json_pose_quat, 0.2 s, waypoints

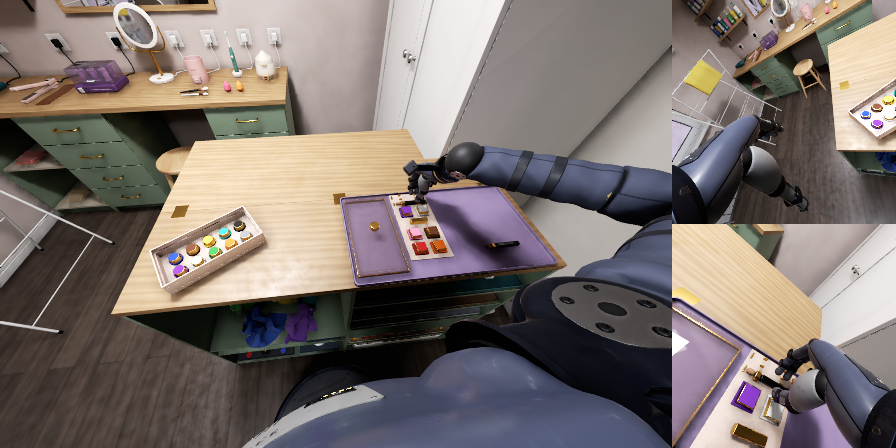R 489 -434 54, 0 0 -100, 96 -30 0, 17, tips 15 31 124, 24 63 126, 6 63 125, -10 41 60, -22 41 54. L 381 421 309, 0 0 -100, -97 -26 0, 96, tips 15 12 123, 21 -106 124, 4 -106 125, -13 -107 122, -28 -104 102. Camera 121 -28 532, 58 -23 -78, -37 -93 0
{"right": {"position": [0.489, -0.434, 0.054], "rotation": [0.001, 0.805, 0.593, 0.000], "gripper": 0.017, "thumb": [0.015, 0.031, 0.124], "index": [0.024, 0.063, 0.126], "middle": [0.006, 0.063, 0.125], "ring": [-0.010, 0.041, 0.060], "little": [-0.022, 0.041, 0.054]}, "left": {"position": [0.381, 0.421, 0.309], "rotation": [0.001, -0.794, 0.608, -0.001], "gripper": 0.096, "thumb": [0.015, 0.012, 0.123], "index": [0.021, -0.106, 0.124], "middle": [0.004, -0.106, 0.125], "ring": [-0.013, -0.107, 0.122], "little": [-0.028, -0.104, 0.102]}}

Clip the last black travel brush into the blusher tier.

{"right": {"position": [0.459, -0.456, 0.075], "gripper": 0.019, "thumb": [0.015, 0.030, 0.124], "middle": [0.006, 0.064, 0.125], "ring": [-0.010, 0.041, 0.064], "little": [-0.021, 0.039, 0.058]}}
